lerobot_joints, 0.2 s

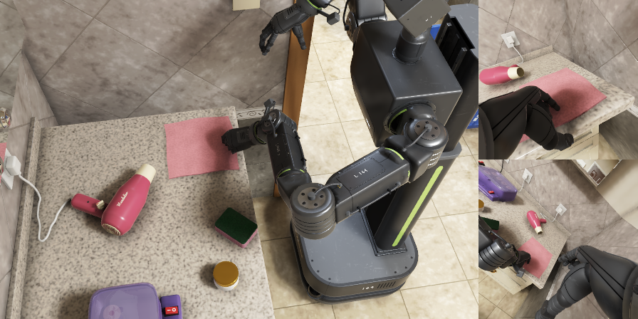R joints -5 147 57 129 -59 66 -103, 336 -86 302, 0 0 -100, 100 0 0, 81, tips 13 -10 103, 18 89 104, 3 90 105, -11 90 102, -24 88 86. L joints 87 29 -103 121 35 -65 116, 468 -37 13, 3 -42 -91, -100 0 -3, 30, tips 12 -11 104, 13 -70 106, 5 -37 63, -8 -34 56, -18 -33 51. Torso joints 644. Camera 582 814 1128, -8 -57 -82, -99 15 0
{"right_j1.pos": -4.6, "right_j2.pos": 146.6, "right_j3.pos": 57.1, "right_j4.pos": 129.2, "right_j5.pos": -58.7, "right_j6.pos": 66.0, "right_j7.pos": -102.8, "right_grip.pos": 100, "right_thumb_x.pos": 12.5, "right_thumb_y.pos": -10.3, "right_thumb_z.pos": 103.3, "right_index_x.pos": 17.8, "right_index_y.pos": 89.0, "right_index_z.pos": 104.3, "right_middle_x.pos": 3.3, "right_middle_y.pos": 89.6, "right_middle_z.pos": 105.3, "right_ring_x.pos": -10.6, "right_ring_y.pos": 89.9, "right_ring_z.pos": 102.2, "right_little_x.pos": -23.7, "right_little_y.pos": 87.8, "right_little_z.pos": 85.8, "left_j1.pos": 87.1, "left_j2.pos": 29.1, "left_j3.pos": -102.6, "left_j4.pos": 121.0, "left_j5.pos": 35.2, "left_j6.pos": -64.7, "left_j7.pos": 115.9, "left_grip.pos": 37, "left_thumb_x.pos": 12.2, "left_thumb_y.pos": -10.9, "left_thumb_z.pos": 104.3, "left_index_x.pos": 13.1, "left_index_y.pos": -69.6, "left_index_z.pos": 105.9, "left_middle_x.pos": 5.0, "left_middle_y.pos": -36.6, "left_middle_z.pos": 62.5, "left_ring_x.pos": -8.5, "left_ring_y.pos": -34.0, "left_ring_z.pos": 55.8, "left_little_x.pos": -18.1, "left_little_y.pos": -32.8, "left_little_z.pos": 50.6, "t1.pos": 644.5}

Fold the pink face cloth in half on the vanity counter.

{"right_j1.pos": -4.7, "right_j2.pos": 146.7, "right_j3.pos": 56.9, "right_j4.pos": 129.7, "right_j5.pos": -59.1, "right_j6.pos": 65.6, "right_j7.pos": -102.3, "right_grip.pos": 100, "right_thumb_x.pos": 12.5, "right_thumb_y.pos": -10.3, "right_thumb_z.pos": 103.3, "right_index_x.pos": 17.8, "right_index_y.pos": 89.0, "right_index_z.pos": 104.3, "right_middle_x.pos": 3.3, "right_middle_y.pos": 89.6, "right_middle_z.pos": 105.3, "right_ring_x.pos": -10.6, "right_ring_y.pos": 89.9, "right_ring_z.pos": 102.2, "right_little_x.pos": -23.7, "right_little_y.pos": 87.8, "right_little_z.pos": 85.8, "left_j1.pos": 83.2, "left_j2.pos": 28.3, "left_j3.pos": -106.8, "left_j4.pos": 126.6, "left_j5.pos": 16.3, "left_j6.pos": -72.2, "left_j7.pos": 122.8, "left_grip.pos": 34, "left_thumb_x.pos": 12.3, "left_thumb_y.pos": -10.9, "left_thumb_z.pos": 104.3, "left_index_x.pos": 12.8, "left_index_y.pos": -66.2, "left_index_z.pos": 105.9, "left_middle_x.pos": 5.0, "left_middle_y.pos": -36.6, "left_middle_z.pos": 62.6, "left_ring_x.pos": -8.5, "left_ring_y.pos": -34.0, "left_ring_z.pos": 55.8, "left_little_x.pos": -17.9, "left_little_y.pos": -32.8, "left_little_z.pos": 50.7, "t1.pos": 647.7}
